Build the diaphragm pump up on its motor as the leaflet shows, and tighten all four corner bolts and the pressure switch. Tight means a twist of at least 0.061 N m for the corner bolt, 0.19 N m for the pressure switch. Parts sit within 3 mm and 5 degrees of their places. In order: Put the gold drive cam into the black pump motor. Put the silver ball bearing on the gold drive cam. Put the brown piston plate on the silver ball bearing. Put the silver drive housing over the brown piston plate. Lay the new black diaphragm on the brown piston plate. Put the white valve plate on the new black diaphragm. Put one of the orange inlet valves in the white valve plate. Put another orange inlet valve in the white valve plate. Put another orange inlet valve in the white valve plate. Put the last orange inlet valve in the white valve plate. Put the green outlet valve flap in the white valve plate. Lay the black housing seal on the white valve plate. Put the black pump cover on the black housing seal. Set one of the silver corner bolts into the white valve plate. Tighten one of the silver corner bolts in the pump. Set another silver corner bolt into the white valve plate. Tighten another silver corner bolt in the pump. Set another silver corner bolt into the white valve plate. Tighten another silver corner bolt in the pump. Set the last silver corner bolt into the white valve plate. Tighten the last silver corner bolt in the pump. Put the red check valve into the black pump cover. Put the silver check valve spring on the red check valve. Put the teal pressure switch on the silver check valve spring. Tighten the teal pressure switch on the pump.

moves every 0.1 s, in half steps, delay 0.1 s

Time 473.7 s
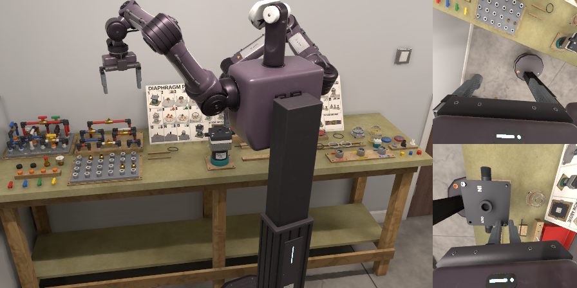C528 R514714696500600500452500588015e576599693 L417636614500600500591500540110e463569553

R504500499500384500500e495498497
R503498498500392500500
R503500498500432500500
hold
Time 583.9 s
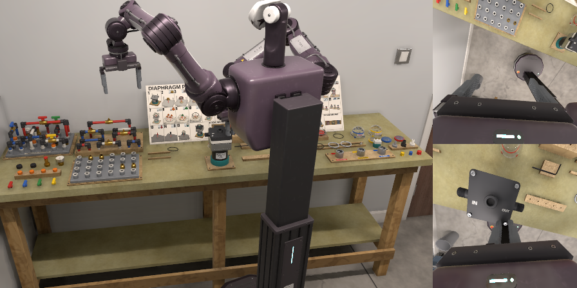C528 R517714676500600500576500565014e576600693 L417636614500600500591500540110e463569553

R502500499501392502500
R503498498501392502500
R504498499500392500500e483470475
R504498499500394500500
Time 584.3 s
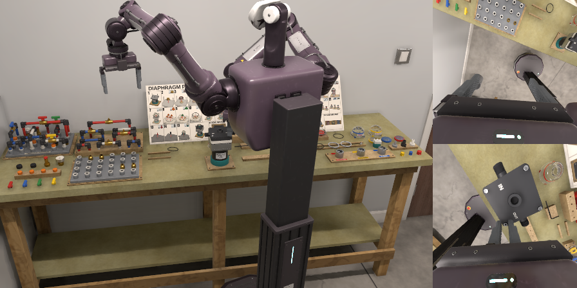C528 R517714676500600500503500600014e573594689 L417636614500600500591500540110e463569553

R502498499500394500500
R502498499500392500500
R502498499500392500500e493492491
R503498498500392500500e496500498
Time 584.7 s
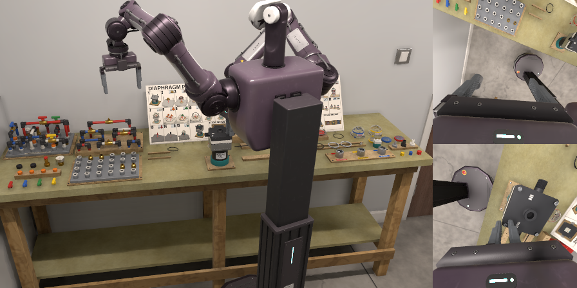C528 R517714676500600500429500570014e570589684 L417636614500600500591500540110e463569554

R503500500500392500486e500502503
R503500500500392500500
R504498499500400500500
R503498498500440500500
